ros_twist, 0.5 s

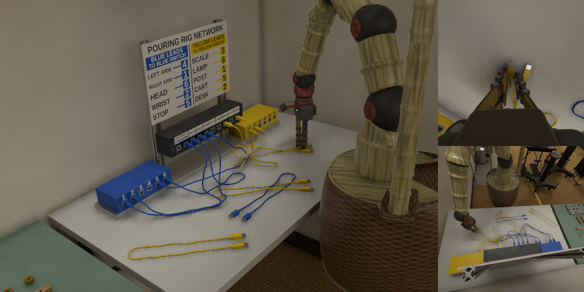R 383 -432 20, 0 1 -100, -54 84 1, 14. Base. Camera -66 1212 864, 40 -80 -44, -90 -42 -6

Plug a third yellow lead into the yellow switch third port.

twist: {linear: {x: 0.010, y: -0.015, z: 0.023}, angular: {x: -0.02, y: -0.01, z: 0.12}}
gripper: {position: 0.008}
cmd_vel: {linear: {x: 0.000, y: 0.000}, angular: {z: 0.000}}
